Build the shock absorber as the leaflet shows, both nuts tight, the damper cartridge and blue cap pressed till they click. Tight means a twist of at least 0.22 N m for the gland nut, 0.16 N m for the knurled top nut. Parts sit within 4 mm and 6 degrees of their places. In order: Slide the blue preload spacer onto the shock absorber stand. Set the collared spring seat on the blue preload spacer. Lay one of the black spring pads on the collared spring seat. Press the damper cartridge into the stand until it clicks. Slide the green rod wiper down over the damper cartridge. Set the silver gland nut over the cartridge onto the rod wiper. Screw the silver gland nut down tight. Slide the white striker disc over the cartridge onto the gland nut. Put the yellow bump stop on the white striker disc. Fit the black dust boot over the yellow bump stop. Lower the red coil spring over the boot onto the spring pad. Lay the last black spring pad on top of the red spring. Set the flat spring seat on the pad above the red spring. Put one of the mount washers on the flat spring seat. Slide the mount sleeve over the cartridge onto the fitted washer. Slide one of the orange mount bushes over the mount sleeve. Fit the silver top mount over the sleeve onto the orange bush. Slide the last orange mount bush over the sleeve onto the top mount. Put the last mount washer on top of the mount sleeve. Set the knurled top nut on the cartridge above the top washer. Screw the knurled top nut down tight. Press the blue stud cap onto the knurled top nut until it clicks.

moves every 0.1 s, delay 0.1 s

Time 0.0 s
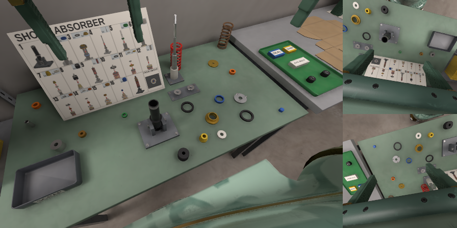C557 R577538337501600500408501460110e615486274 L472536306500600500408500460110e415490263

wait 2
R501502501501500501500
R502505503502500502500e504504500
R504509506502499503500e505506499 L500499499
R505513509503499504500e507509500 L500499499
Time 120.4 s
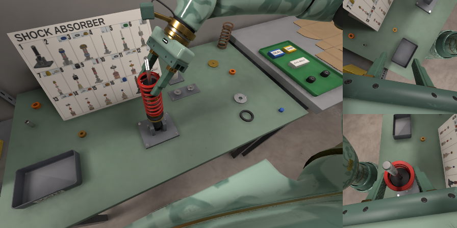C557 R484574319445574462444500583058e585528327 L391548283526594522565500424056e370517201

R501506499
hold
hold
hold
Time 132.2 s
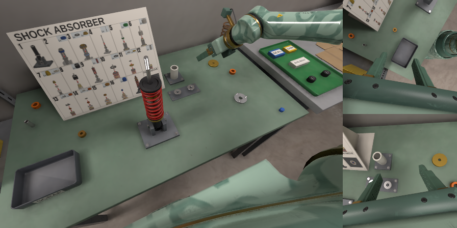C557 R537598392460576551579501561082e608534314 L391548283526594522565500424056e370517201

R528534545503516501500
R527535546503516501500
R525535544503515500500
R523534540503514500500
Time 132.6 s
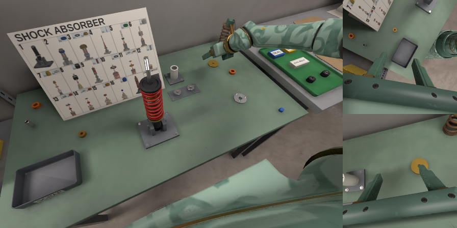C557 R549613412471574561591501542082e598542321 L391548283526594522565500424056e370517201

R517529530502511500500
R511523519502508500500
R505512509
hold
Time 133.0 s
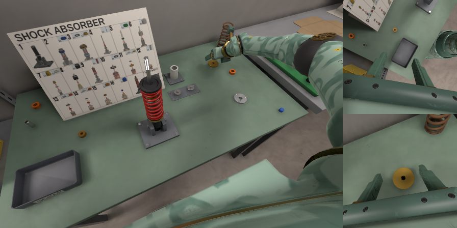C557 R557626425482572567596500526082e584554325 L391548283526594522565500424056e370517201

R499500500500501500500
R499500500
hold
R500501500
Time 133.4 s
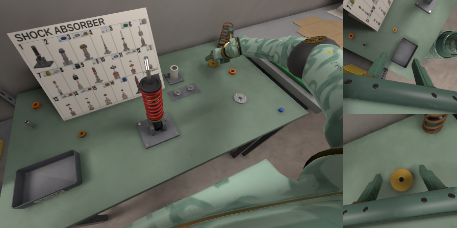C557 R558627426483572567597500525082e582555326 L391548283526594522565500424056e370517201

R499506499
R498512498
R499514499
R500513499500500500460
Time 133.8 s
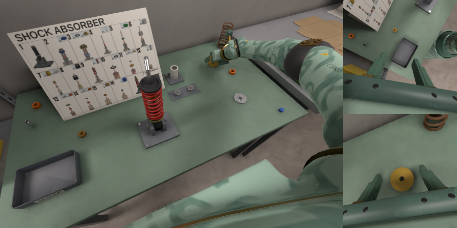C557 R557629426483572567597500525082e581557326 L391548283526594522565500424056e370517201

R500507499500500500460
R500502500501500500460
R499500500501499501460
R500500499500500500490
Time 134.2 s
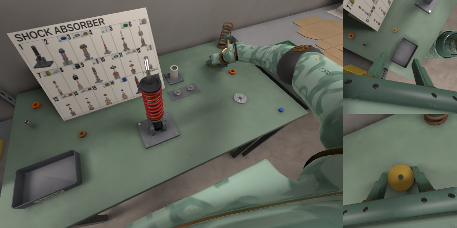C557 R557633426483572567597500525055e578560325 L391548283526594522565500424056e370517201

R500500499500500500490
R500500500500500500490
R500500500
hold
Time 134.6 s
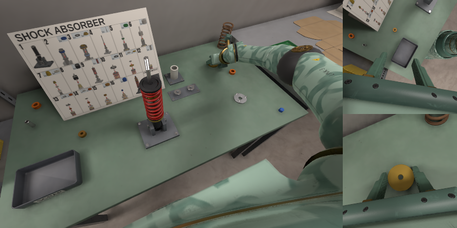C557 R557633425483572567597500525055e579560325 L391548283526594522565500424056e370517202

hold
hold
R498489498500497500500
R494477494500492500500
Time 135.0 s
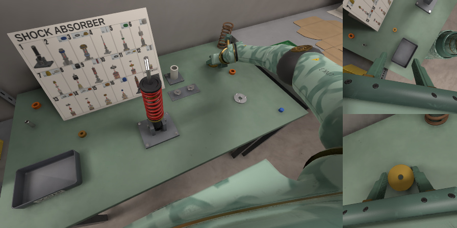C557 R557633425482572567597500526055e579560325 L391548283526594522565500424056e370517201

R487466483500484501500
R478459471500477501500
R473455464500473501500
R470455461499471501500
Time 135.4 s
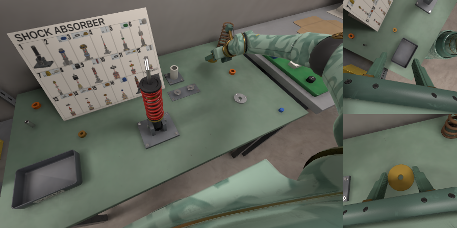C557 R550618417466572561587499550055e592551323 L391548283526594522565500424056e370517201

R468456459499470501500
R468457458500470501500
R468457457500470501500e512484494
R469459457499471501500
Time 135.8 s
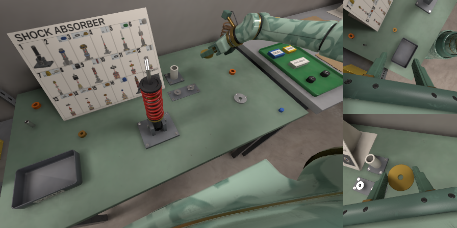C557 R537600399444572541558499581055e603543317 L391548283526594522565500424056e370517201

R470459456499471500500
R470459456500471500500
R471460455500471501500
R471460455499470501500
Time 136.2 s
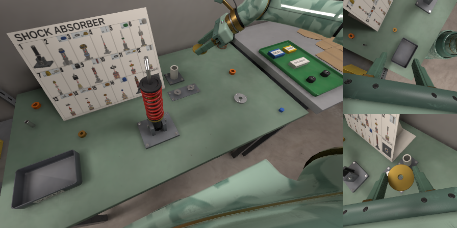C557 R524582380432572514519499598055e606537316 L391548283526594522565500424056e370517201

R471460456499471500500
R471460455499471500500
R472461455499471500500
R473462455499471501500e476482514
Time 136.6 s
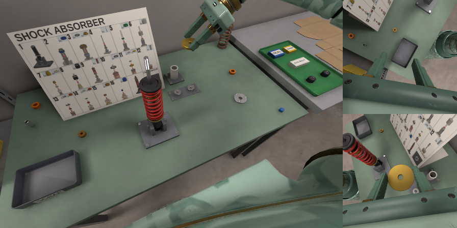C557 R511566361433572484477500597055e601532319 L391548283526594522565500424056e370517201

R473462455500471501500
R473462454500471500500
R474465454499472500500
R475469458499474500500
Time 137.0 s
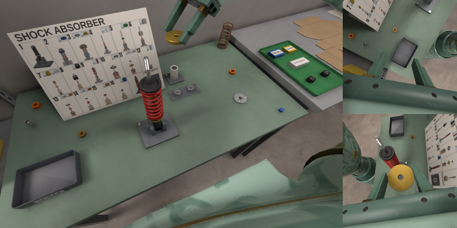C557 R500550342446572458438500579055e590524324 L391548283526594522565500424056e370517201

R480479466500479501500
R486490476500485501500
R494497487499492500500
hold
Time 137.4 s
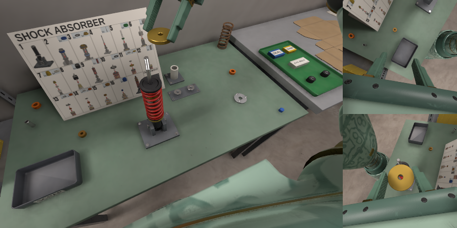C557 R492543329459572444419500559055e578519328 L391548283526594522565500424056e370517202

hold
hold
R495499492
R489500484
R485502480
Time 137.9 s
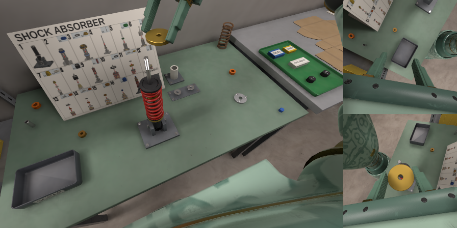C557 R490543326460572443419500558055e576519329 L391548283526594522565500424056e370517201

R485503479
R490506484e497501501
R495509492e500500500
R498510497e502503500
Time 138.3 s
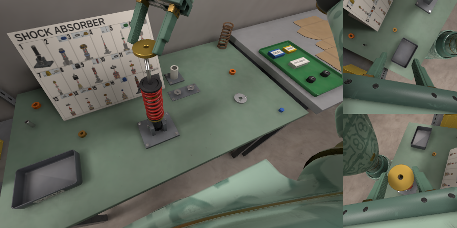C557 R485545319460572443419501558055e575520329 L391548283526594522565500424056e370517201

R500510499e501507501
R501516500e502509501
R501523500
R501531499
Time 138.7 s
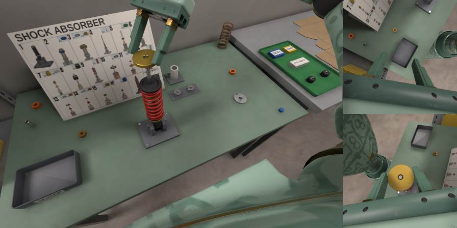C557 R484551319460572443419500558055e575523330 L391548283526594522565500424056e370517201

R501535499
R501528500
R501519500
R500509499
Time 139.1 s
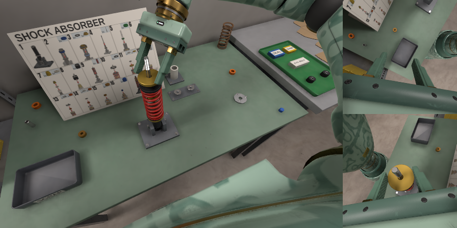C557 R485564318460572443419500558055e576529330 L391548283526594522565500424056e370517201

R500502499
hold
hold
R500500500500500500519
hold
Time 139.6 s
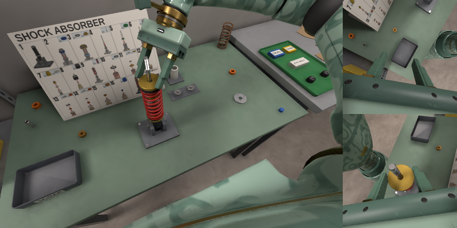C557 R485567318460572443419500558055e576530330 L391548283526594522565500424056e370517201

hold
R501499499
R504499504502500499500
R509499514504500498500
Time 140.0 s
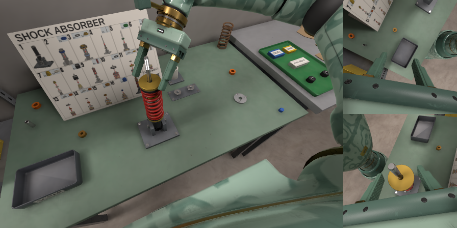C557 R485567318460572443419500558074e576531330 L391548283526594522565500424056e370517201

R514509526507500495500
R518525536511500492500
R519538540513500491500
R519545542514500490500
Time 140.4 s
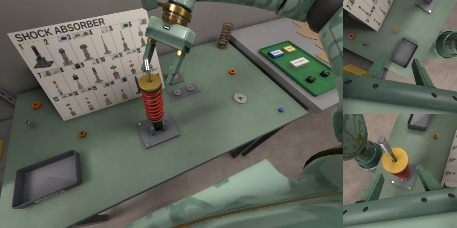C557 R490572329465580451419500558074e577529330 L391548283526594522565500424056e370517201

R518548541515500489500
R517550540515500489500e489504503
R517551538515500489484
R517552538516500490500
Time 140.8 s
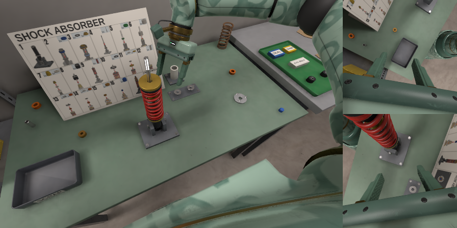C557 R498592347478593469419500558074e573530331 L391548283526594522565500424056e370517201

R515552536515500490500
R514551533515500490500
R512545526513500491500
R508535517510500493500
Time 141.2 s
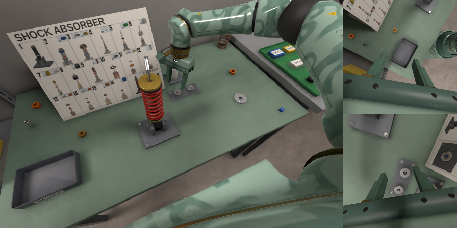C557 R505617364495600492419501558058e565539332 L391548283526594522565500424056e370517201

R504521509507500496500
R501509503
hold
hold
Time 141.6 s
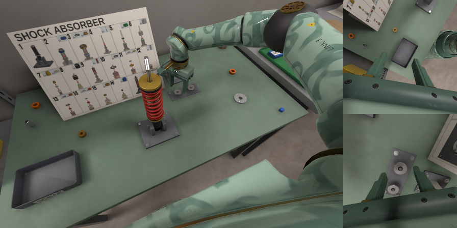C557 R507625368500600499419500558058e563541332 L391548283526594522565500424056e370517201

hold
R500506500
R500513499
R500515499
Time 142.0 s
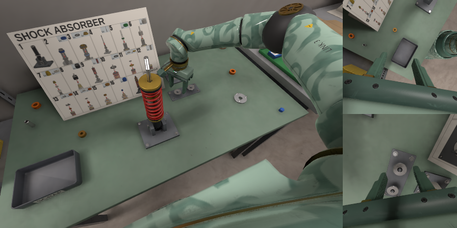C557 R507627368500600500419500558058e563542332 L391548283526594522565500424056e370517201

R500513500500500500460
R500507500500500500460
R500502499501500500462
hold
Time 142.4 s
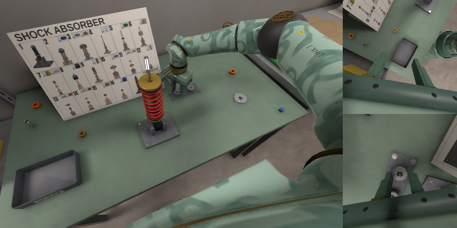C557 R507631368500600500419500558033e561545332 L391548283526594522565500424056e370517201

hold
hold
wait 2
R501491499
R500479498
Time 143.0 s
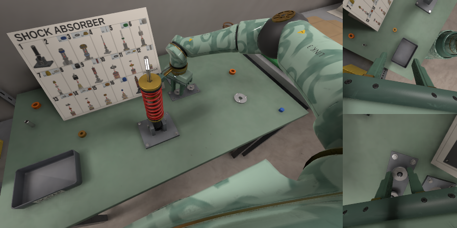C557 R507631367500600500419500558033e561545332 L391548283526594522565500424056e370517201

R497463492
R494453485
R492448480
R491446476
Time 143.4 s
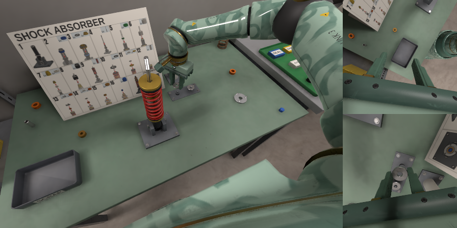C557 R505614363500600501419499558033e565536332 L391548283526594522565500424056e370517201

R490446474
R489446473
R489446472
R489446472
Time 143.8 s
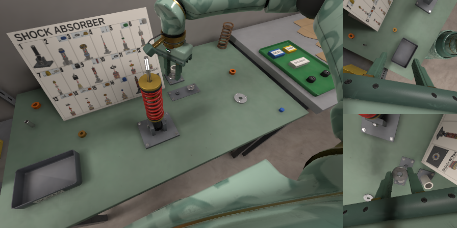C557 R500591352500600501419499558033e568522331 L391548283526594522565500424056e370517201

R489448471
R488447471
R488448471
R488447470
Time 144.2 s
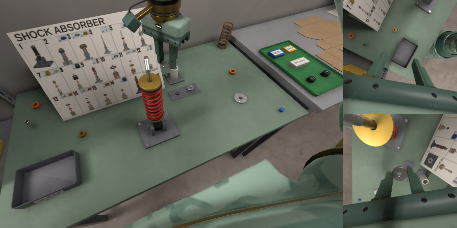C557 R495568340499600501419499558033e567510328 L391548283526594522565500424056e370517201

R488450469
R488454470
R490468475
R493483482
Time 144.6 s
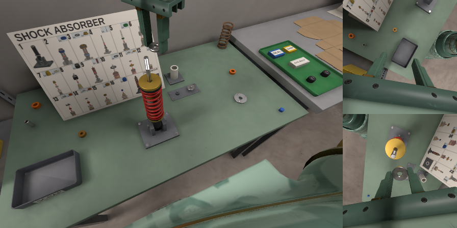C557 R490547327499600501419499558033e563498323 L391548283526594522565500424056e370517201

R496493491
R499497497
hold
hold
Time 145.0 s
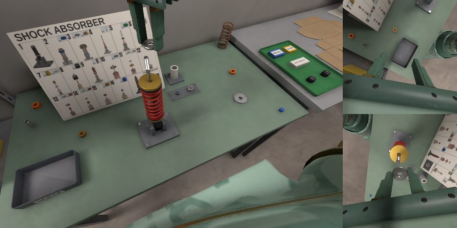C557 R489545324500600500419500558033e561495322 L391548283526594522565500424056e370517201

R495502493
R491505488
R493507490
R497509495
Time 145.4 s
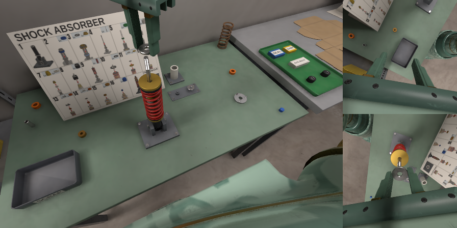C557 R486546321500600500419500558033e559496322 L391548283526594522565500424056e370517201

R500509498500500500500
R501510499
R501515499
R500521500
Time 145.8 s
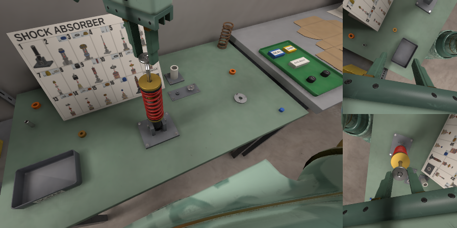C557 R486551320500600500419500558033e558498323 L391548283526594522565500424056e370517201

R501528500
R501531500
R501525500
R501517499
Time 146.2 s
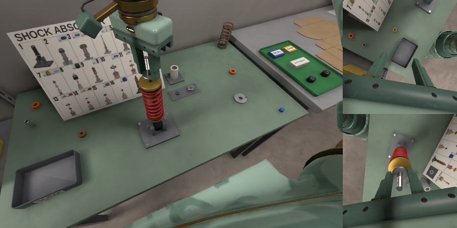C557 R486564320500600500419500558033e558505327 L391548283526594522565500424056e370517201

R501508499
hold
hold
R501500500500500500517
hold
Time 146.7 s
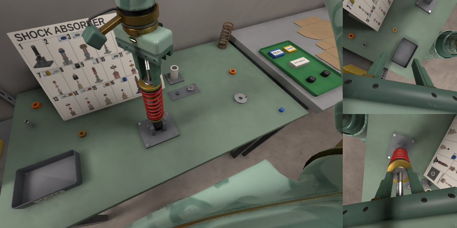C557 R486566320500600500419500558033e558506327 L391548283526594522565500424056e370517201

hold
hold
R503496501500502500500 L501499503500498500500
R507488505499505501500 L504497511500493500500
